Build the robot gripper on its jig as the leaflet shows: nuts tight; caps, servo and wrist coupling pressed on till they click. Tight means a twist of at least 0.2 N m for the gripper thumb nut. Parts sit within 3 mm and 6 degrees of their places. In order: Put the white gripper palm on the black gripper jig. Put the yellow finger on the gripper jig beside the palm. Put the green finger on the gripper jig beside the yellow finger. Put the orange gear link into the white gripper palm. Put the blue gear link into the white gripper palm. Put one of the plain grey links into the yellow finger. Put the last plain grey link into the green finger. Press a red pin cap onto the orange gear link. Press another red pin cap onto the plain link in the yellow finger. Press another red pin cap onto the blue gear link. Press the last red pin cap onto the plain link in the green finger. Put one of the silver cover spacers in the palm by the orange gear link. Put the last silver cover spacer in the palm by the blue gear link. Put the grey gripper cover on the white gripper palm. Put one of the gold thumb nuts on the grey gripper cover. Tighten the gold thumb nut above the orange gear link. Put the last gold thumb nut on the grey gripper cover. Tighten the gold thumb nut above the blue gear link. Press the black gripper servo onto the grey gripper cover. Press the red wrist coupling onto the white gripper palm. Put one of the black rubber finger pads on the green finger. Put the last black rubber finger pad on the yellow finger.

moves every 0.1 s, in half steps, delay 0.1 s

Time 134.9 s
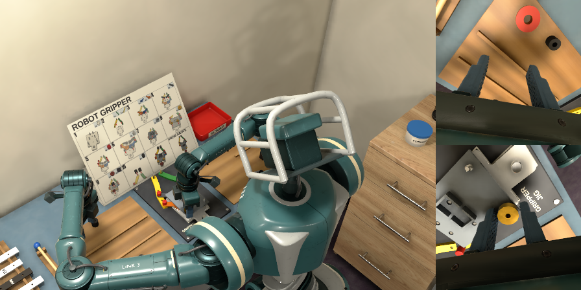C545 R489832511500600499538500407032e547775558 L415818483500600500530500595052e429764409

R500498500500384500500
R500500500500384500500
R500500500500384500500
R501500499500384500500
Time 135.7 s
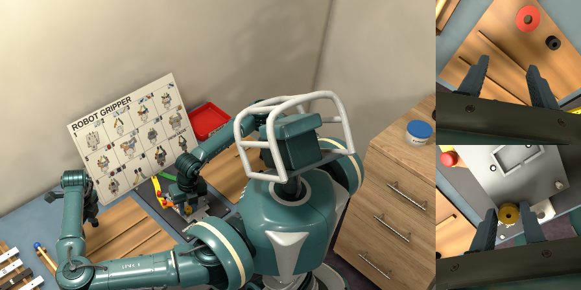C545 R489832511500600500587500549032e546769559 L415818483500600500530500595052e429764409

R500500500500382500500
R500500500500382500500
R499500499500384500500
R499500499500384500500
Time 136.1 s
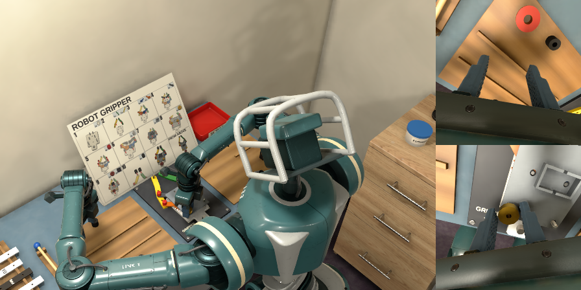C545 R489831511500600500521500598032e546767559 L415818483500600500530500595052e429764409

R499500501501392499482
R500500503501430499500
R500500500500472500500
hold
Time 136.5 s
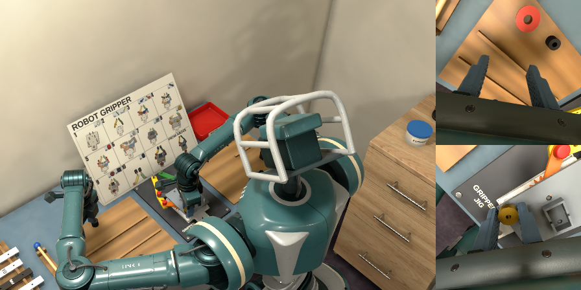C545 R488831511500600500460500592026e545765558 L415818483500600500530500595052e429764409

R500500500500508500500
R500500500500548500500
R501500499500590500500
R501500499500612500500
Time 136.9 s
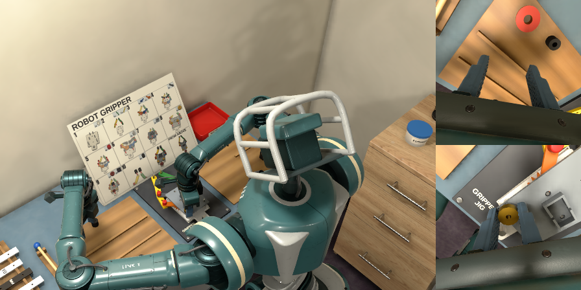C545 R489831511500600500481500598026e545765558 L415818483500600500530500595052e429764409

R500500500500616500500
R500500500500618500500
R500500500500618500500
R500500500500616500500
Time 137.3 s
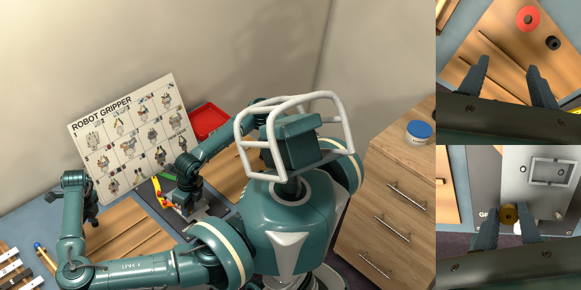C545 R489832511501600500561500580026e546767559 L415818483500600500530500595052e429764409

R500500500500616500500
R499500499500618500500
R499500499500618500500
R499500499500616500500
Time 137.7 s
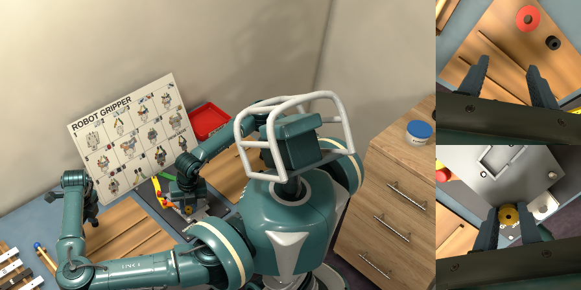C545 R489832511501600500600499507026e546770559 L415818483500600500530500595052e429764409

R499500499500616500500
R499500499500618500500
R497500500500618500500
R497500500500616500500
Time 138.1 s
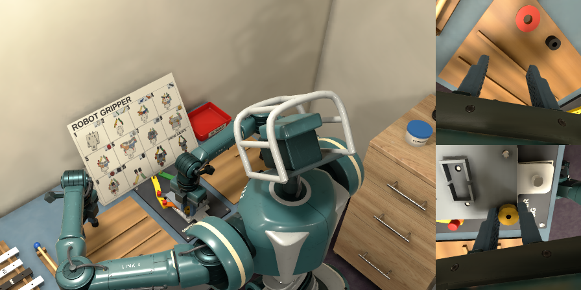C545 R489832511500600500572500430026e547772559 L415818483500600500530500595052e429764409

R497500500500616500500
R497502500500618500500
R497500500501618501500
R497502500501616501500
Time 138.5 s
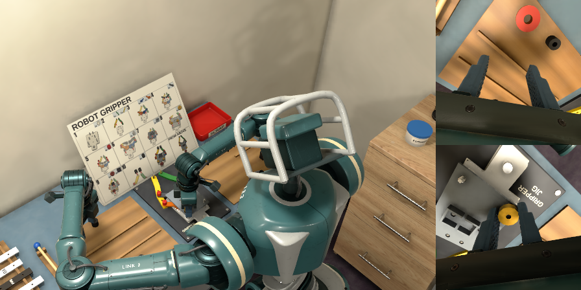C545 R489832510500600500495500400026e547775558 L415818483500600500530500595052e429764409

R499502501500616500500
R497502503500618500500
R497502503500618500500
R499502501500618500500
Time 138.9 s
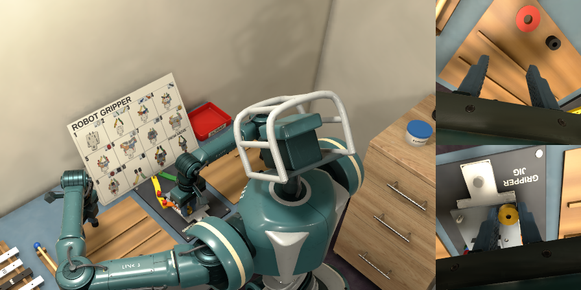C545 R489832510500600500422500437026e548779557 L415818483500600500530500595052e429764409

R499502501500616500500
R499502501500616500500
R499502501501610499500
R500502503501570499500
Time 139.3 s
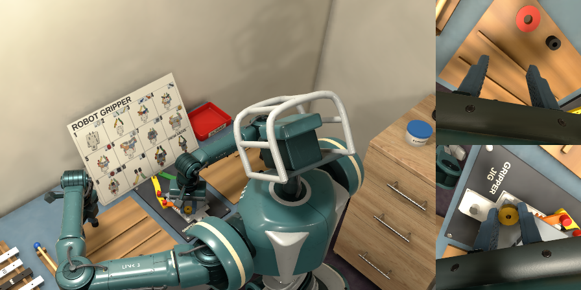C545 R489832510500600500401500516026e548783556 L415818483500600500530500595052e429764409

R501502501500528500500
hold
hold
R501502501500498500515
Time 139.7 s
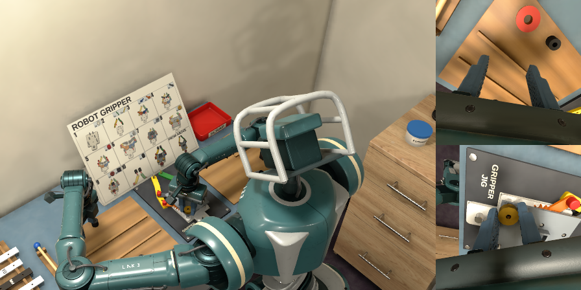C545 R489832510500600500407500537026e548785556 L415818483500600500530500595052e429764409

R500502500500498500506
R500500500
R500500500500500500500
R500500500500492500500
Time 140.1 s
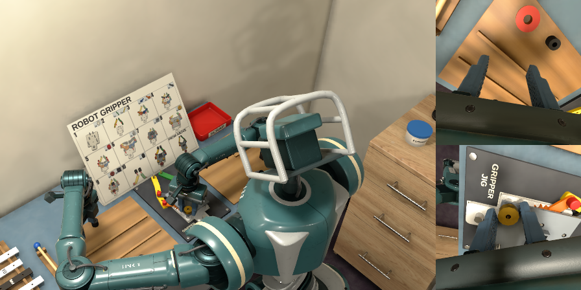C545 R489832511500600500407500536032e548785556 L415818483500600500530500595052e429764409

R500500500500454500500
R500500500500410500500
R500500500500388500500
R500500500500384500500
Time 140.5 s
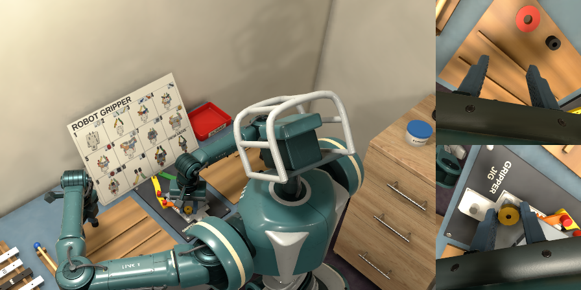C545 R489832511500600500400500494032e548783556 L415818483500600500530500595052e429764409

R500500500500384500500
R499498499500384500500
R500500500500382500500
R499500499500382500500
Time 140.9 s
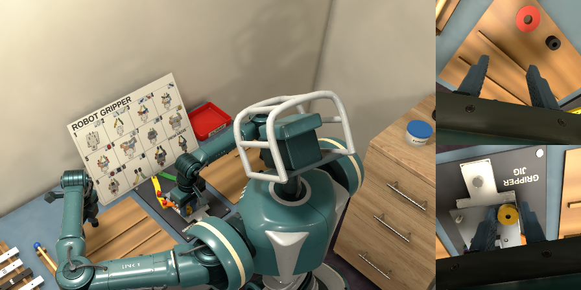C545 R489832511500600500438500422032e547778557 L415818483500600500530500595052e429764409

R500500500500384500500
R500498500499384501500
R501500499500384500500
R500500500500384500500
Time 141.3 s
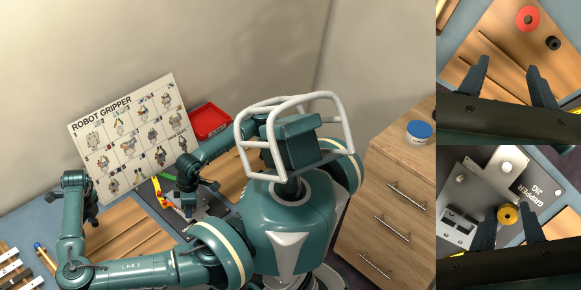C545 R489832510500600500518500402032e547775558 L415818483500600500530500595052e429764409

R499498499500382500500
R500500500500382500500
R500500500500384500500
R500500500500384500500
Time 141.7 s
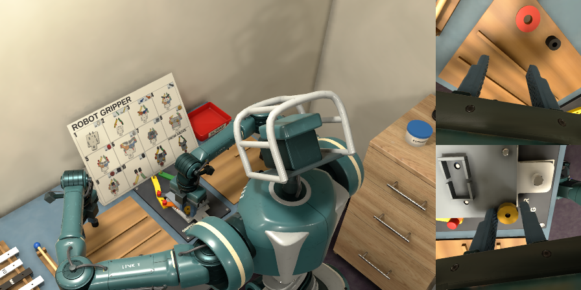C545 R489832510500600500586500448032e546772558 L415818483500600500530500595052e429764409

R500500500500384500500
R500498500500382500500
R500498500500382500500
R500500500500384500500
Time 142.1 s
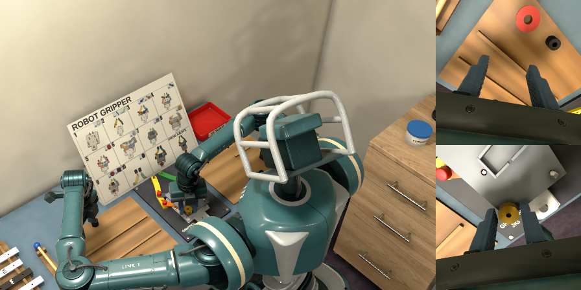C545 R489832510500600500596500530032e546769559 L415818483500600500530500595052e429764409

R500500500500384500500
R500500500500384500500
R500500500500384500500
R500500500501382499500
